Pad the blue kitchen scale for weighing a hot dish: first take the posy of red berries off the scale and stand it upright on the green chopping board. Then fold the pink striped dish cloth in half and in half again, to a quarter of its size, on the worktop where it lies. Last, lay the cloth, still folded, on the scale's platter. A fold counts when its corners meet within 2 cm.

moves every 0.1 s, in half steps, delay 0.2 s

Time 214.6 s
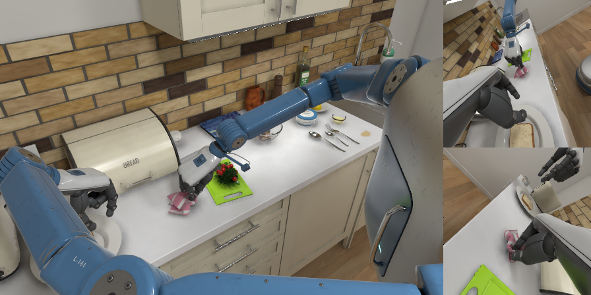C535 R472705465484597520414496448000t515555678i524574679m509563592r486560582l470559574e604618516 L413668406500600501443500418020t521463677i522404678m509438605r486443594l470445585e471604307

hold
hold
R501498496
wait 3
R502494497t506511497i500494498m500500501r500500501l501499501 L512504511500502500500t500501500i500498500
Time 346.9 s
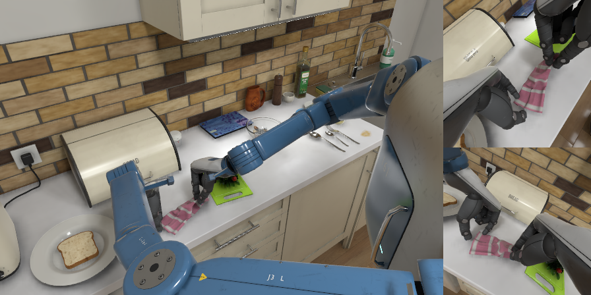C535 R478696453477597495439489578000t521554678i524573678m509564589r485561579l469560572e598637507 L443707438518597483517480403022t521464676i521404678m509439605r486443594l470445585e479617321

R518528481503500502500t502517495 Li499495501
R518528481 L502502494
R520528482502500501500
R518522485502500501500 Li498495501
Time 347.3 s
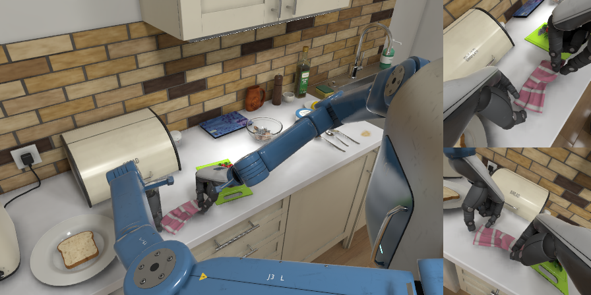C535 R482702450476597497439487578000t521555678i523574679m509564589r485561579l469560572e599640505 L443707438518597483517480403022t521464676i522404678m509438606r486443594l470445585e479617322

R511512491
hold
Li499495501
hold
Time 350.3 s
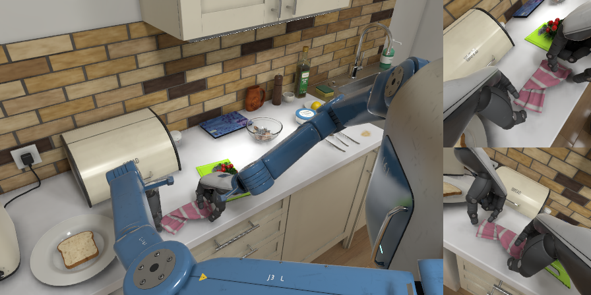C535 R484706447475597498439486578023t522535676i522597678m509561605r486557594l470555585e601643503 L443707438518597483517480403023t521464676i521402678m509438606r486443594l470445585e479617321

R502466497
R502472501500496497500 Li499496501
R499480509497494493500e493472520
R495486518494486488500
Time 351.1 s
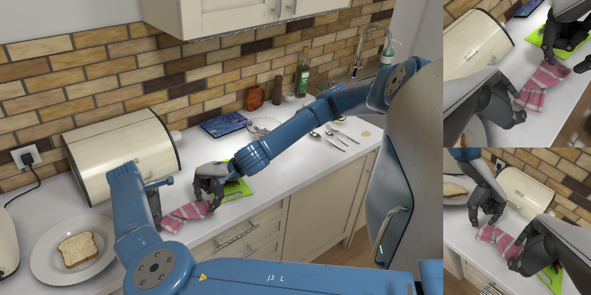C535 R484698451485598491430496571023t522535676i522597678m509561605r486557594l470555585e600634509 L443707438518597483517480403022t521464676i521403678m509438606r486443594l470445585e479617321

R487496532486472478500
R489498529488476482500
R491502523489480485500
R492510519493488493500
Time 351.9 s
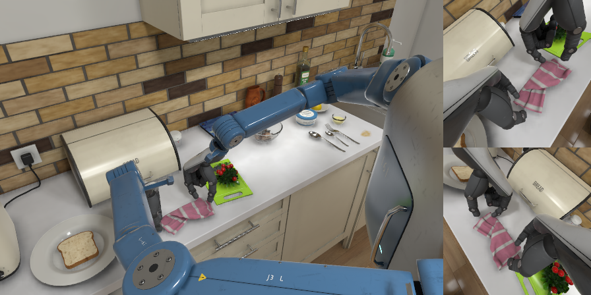C535 R480701461511597478415521549023t522535676i522597678m509561605r486557594l470555585e598621515 L443707438518597483517480403022t521464676i521403678m509439605r486443594l470445585e479617321

R499506502
hold
hold
hold
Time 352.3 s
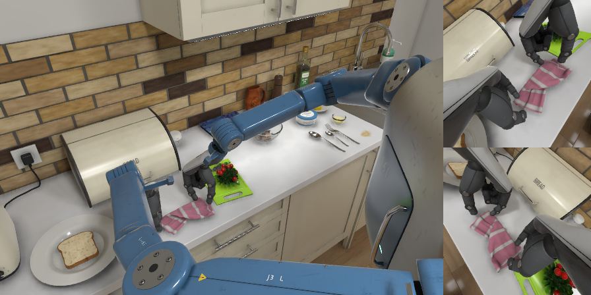C535 R479704462511597478415521549023t522535676i522597678m509561605r486557594l470555585e598622515 L443707438518597483517480403022t521464676i521403678m509439605r486443594l470445585e479617321

R506504499
R508510499
R508514499
R506512499
R501510498
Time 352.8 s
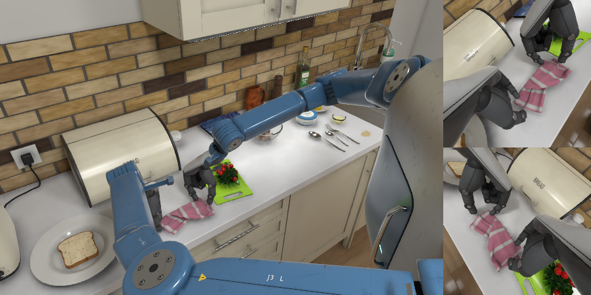C535 R480705462511597478415521549023t522535676i522597678m509561605r486557594l470555585e599622515 L443707438518597483517480403022t521464676i521403678m509439605r486443594l470445585e479617321

R501508498
hold
Ri500501500
hold
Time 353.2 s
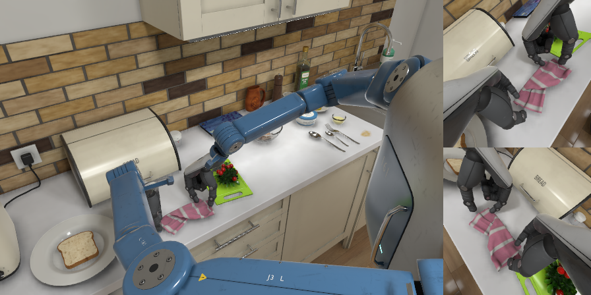C535 R480708462511597478415521549022t522535676i522596678m509561605r486557594l470555585e599623514 L443707438518597483517480403022t521464676i521403678m509439605r486443594l470445585e479617321

hold
R506502485i499501500 L507504483
R512502472 L511504471
R516502463i499502500 L515506462
R516502463 L514506459i499499500
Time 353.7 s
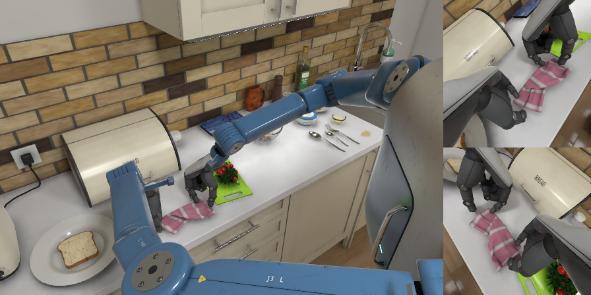C535 R481708461510597478415520549022t522535676i521596678m509561605r486557594l470555585e599623514 L444707437517597483517480403023t521464676i521401679m509439606r486443594l470445585e479617320

R515502462 L516506460
R515502462i500502501 L515506462i500500499e493500475
R516502463 L515506462i500501499
R517504465e492510494 L513506460
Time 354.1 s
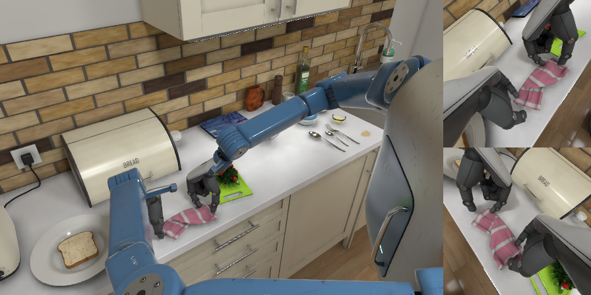C535 R483708454510597478415520549022t522535676i521597678m509561605r486557594l470555585e599625513 L446707430517597484517481403023t521464676i521401678m509438606r486443594l470445585e476618311

R516504463 L515504462
R518504461 L515504462
R516504463 L515504462i499499501
R516504463i500501500 L515504462
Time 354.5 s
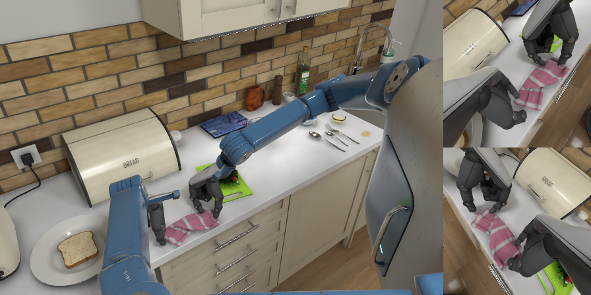C535 R486708448509597478415519549023t522535676i521598678m509561605r486557594l470555585e598627512 L449707424517597483517481403022t521464676i521403677m509438606r486443594l470445585e474617303

R515506462 L515504462
R516506463 L515504462i500500501
R516504463 L515504462
R516504463i499501501 L515506462
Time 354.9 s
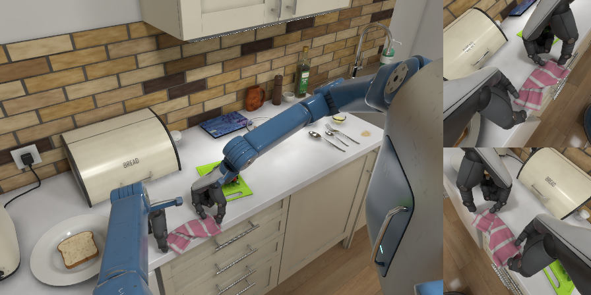C535 R488708442509597478415519549022t522535676i522597678m509561605r486557594l470555585e598630511 L451707417517597484517481403023t521464676i521402678m509439606r486443594l470445585e473617296

R516504463 L514506463e498498479
R517506465 L514506466
R512506476 L510506475
Ri500501500 Li499500499
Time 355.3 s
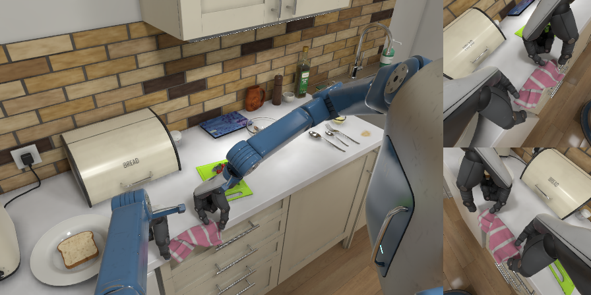C535 R491707435509597478415519549022t522535676i521597678m509561605r486557594l470555585e597633509 L453707411517597484517481403022t521464676i521403679m509439605r486443594l470445585e472617288

hold
hold
hold
Ri500502500
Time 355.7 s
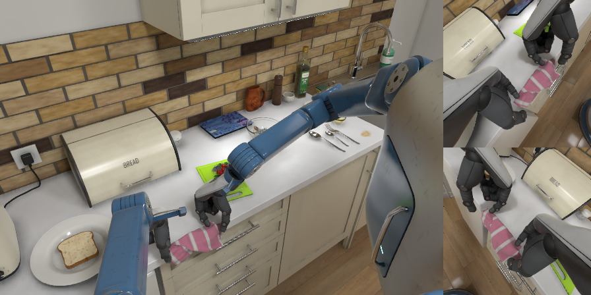C535 R491708434509597478415519549022t522535676i521596678m509561605r486557594l470555585e597634508 L454707409517597483517480403022t521464676i521404677m509439606r486443594l470445585e472617286

Li500498501
Ri500503500
hold
Ri499503501
Li499498501
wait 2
Li499497500
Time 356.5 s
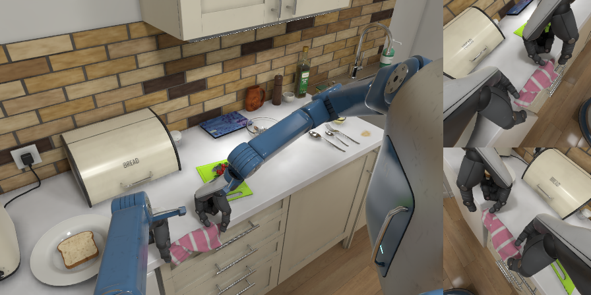C535 R492708433510597478415519549022t522535676i521597678m509561605r486557594l470555585e597634508 L454707409517597483517480403022t521464676i521404678m509439605r486443594l470445585e472616286

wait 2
R506504492 L503504492
R508504489 L505504489
R510504485i500503501 L506504487
R510506485 L508504486
R510506485 L508504486
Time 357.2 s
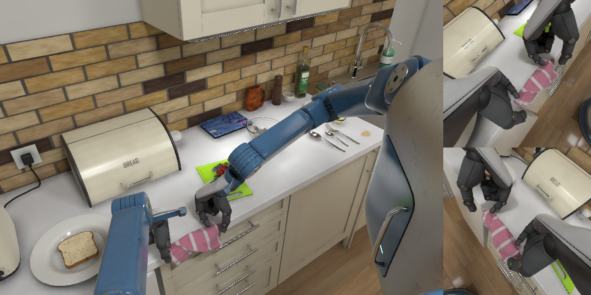C535 R492708433509597478415519549023t522535676i521598678m509561605r486557594l470555585e597635508 L454707409517597483517480403022t521464676i521403678m509438606r486443594l470445585e472616286

R509506487 L508506486
hold
R507506493
hold
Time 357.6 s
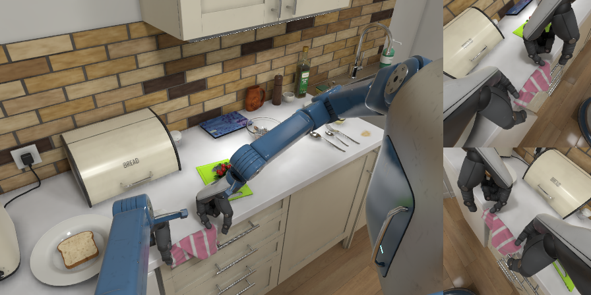C535 R493707431509597478415519549023t522535676i521598678m509561605r486557594l470555585e597636507 L455707407517597483517480403022t521464676i521403678m509438606r486443594l470445585e472616284

R505506496i499501500 Li500498501
hold
Ri499500500
hold
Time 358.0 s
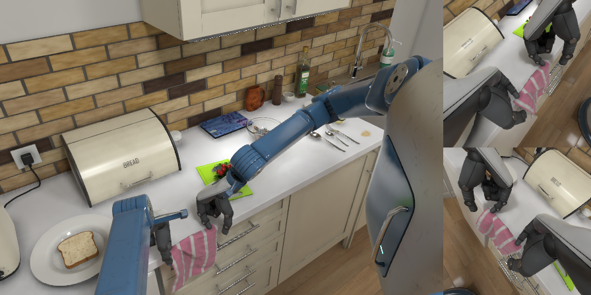C535 R493707431509597478415519549023t522535676i521598678m509561605r486557594l470555585e597636507 L455707407517597483517480403022t521464676i521403678m509438606r486443594l470445585e472617283

hold
Li499498500
hold
hold
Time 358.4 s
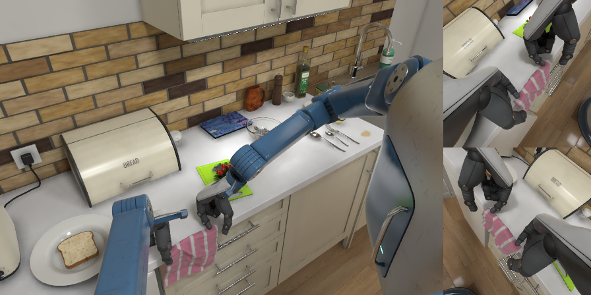C535 R493707431509597478415519549023t522535676i521597678m509561605r486557594l470555585e597636507 L455707407517597483517480403022t521464676i522403678m509438606r486443594l470445585e472616283

hold
Ri500501500
hold
hold
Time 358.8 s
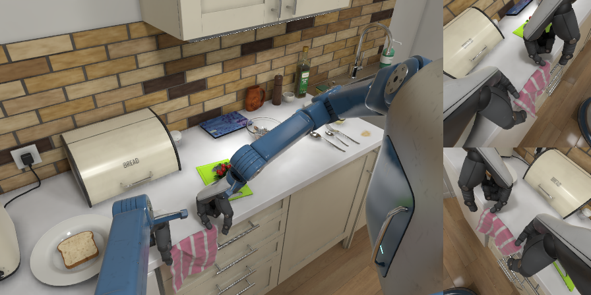C535 R493707431509597478415519549023t522535676i521597678m509561605r486557594l470555585e597636507 L455707407517597483517480403022t521464676i521403678m509438606r486443594l470445585e472617283

Ri500501501
hold
hold
hold
